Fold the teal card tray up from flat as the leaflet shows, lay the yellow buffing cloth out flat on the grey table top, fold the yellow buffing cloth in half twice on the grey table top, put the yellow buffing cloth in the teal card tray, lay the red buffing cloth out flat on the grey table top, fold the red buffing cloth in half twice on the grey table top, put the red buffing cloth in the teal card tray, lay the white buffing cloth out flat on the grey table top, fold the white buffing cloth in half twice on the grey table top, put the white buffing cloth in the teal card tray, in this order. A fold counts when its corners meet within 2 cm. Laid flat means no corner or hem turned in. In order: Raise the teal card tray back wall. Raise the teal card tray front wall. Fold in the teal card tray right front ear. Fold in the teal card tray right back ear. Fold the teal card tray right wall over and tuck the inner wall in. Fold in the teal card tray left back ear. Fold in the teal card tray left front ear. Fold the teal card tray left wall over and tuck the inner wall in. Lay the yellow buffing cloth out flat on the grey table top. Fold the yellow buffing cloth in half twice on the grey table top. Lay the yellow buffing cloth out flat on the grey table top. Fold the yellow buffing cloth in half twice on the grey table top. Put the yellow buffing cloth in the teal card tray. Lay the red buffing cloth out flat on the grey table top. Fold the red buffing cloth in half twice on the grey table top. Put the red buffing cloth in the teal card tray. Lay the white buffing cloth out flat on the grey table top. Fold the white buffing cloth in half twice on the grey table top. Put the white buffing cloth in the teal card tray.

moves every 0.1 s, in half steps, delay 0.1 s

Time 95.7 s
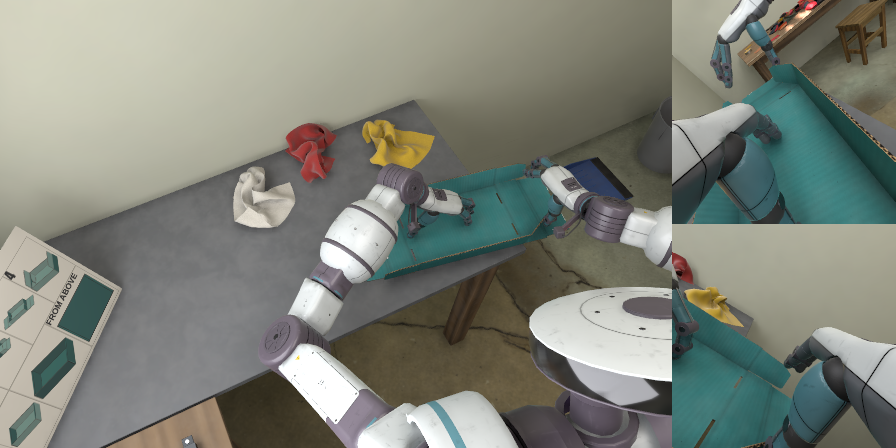C559 R614797452490593536475463589119t521486651i530625655m506630654e727741353 L551812436501600502404501473119t521520648i530365650m506361649e463773340

R473500523t500502500
R470498519
R468500515t501503500
R467502511t501504501
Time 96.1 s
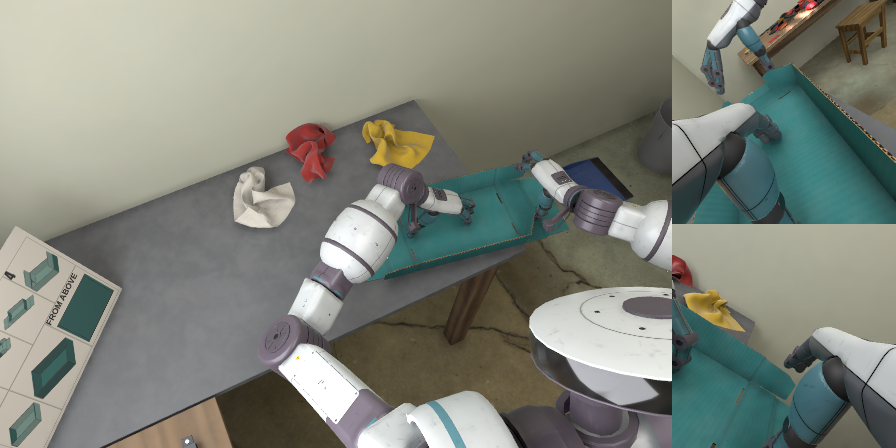C559 R609797455490593536475463589119t521487651i530625655m506630654e723746356 L551812436501600502404501473119t521520648i530365650m506361649e463773340

R467502509t501504501e476522518
R467502505t501504502
R466500502
R468502499
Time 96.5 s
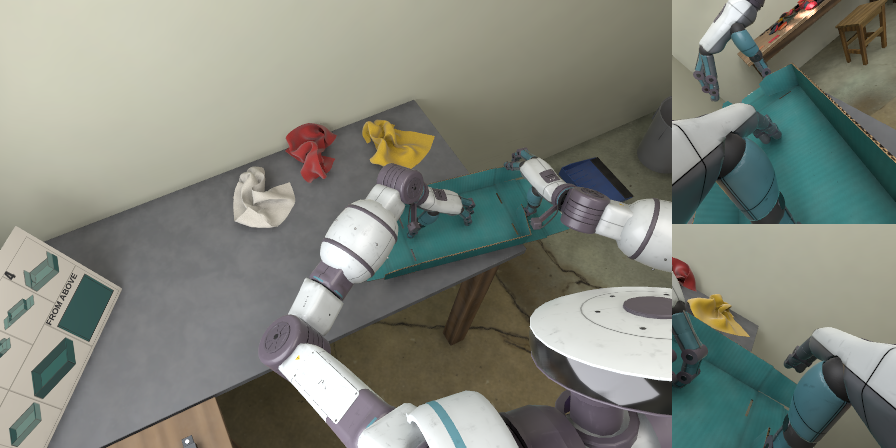C559 R602796455490593536475463589117t521491652i530625655m506630654e718751359 L551812436501600502404501473119t521520648i530365650m506361649e463773340

R470504497t501502500
R470506495t501500499
R469504491
R469504489t501500500
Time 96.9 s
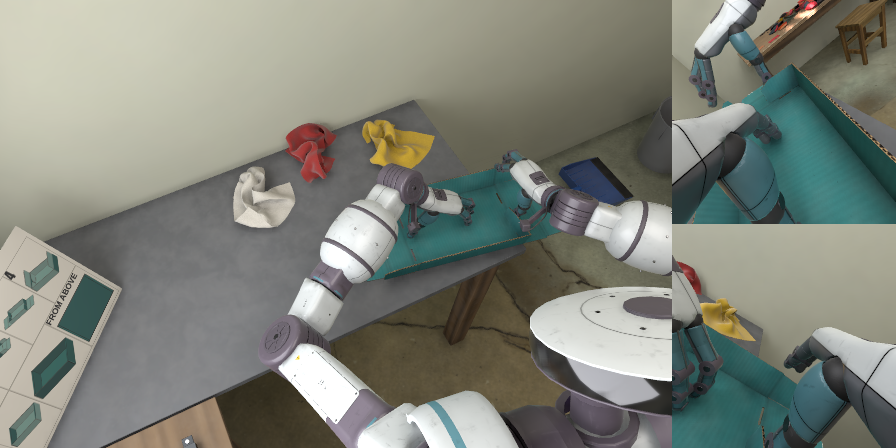C559 R595796454490593536475463589115t522492652i530625655m506630654e713757362 L551812436501600502404501473119t521520648i530365650m506361649e463773340

R471504487e483514508
R477504490
R485504492
hold
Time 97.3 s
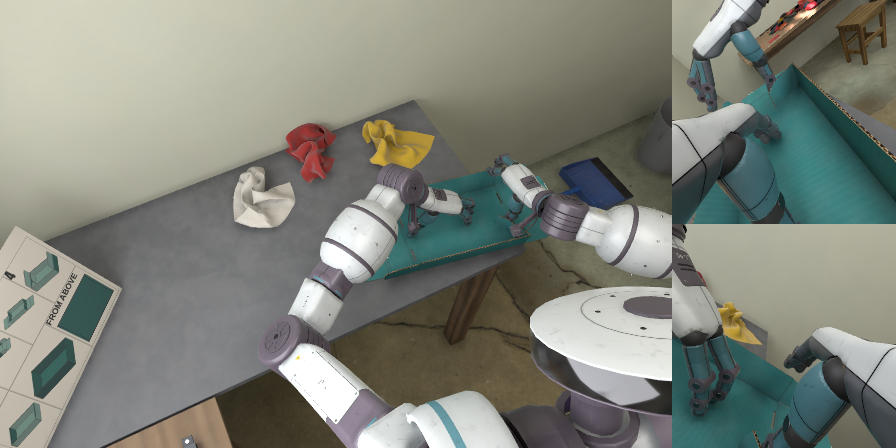C559 R591796451490593536475463589115t522493652i530625655m506630654e710759363 L551812436501600501404501473119t521520648i530365650m506361649e464773340

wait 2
Rt501501500
R498504504
Rt501501501
Rt501499500
hold
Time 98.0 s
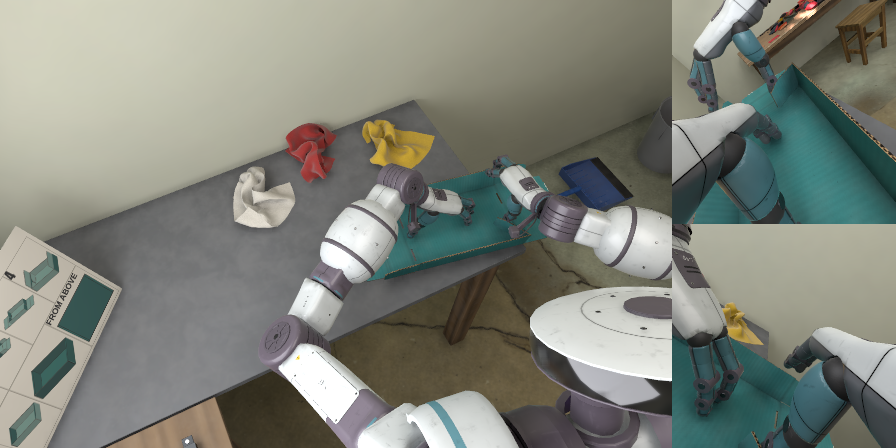C559 R590796450490593536475463589113t523494653i530625655m506630654e710760363 L551812436501600501404501473119t521520648i530365650m506361649e464773340

Rt500499499
Rt500499500
Rt500500501
Rt500499500
